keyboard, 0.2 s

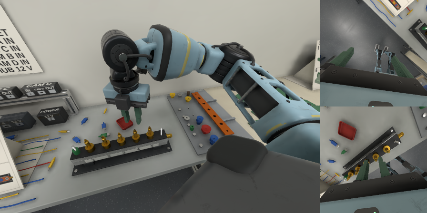R -87 286 278, -1 100 1, 99 1 -17, 28. L -399 149 -60, 0 100 0, 77 0 64, 110. Base. Head -40 40. Camera 441, 0 64 77, 100 0 0

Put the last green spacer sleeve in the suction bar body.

R> d44 f1 w16 q3
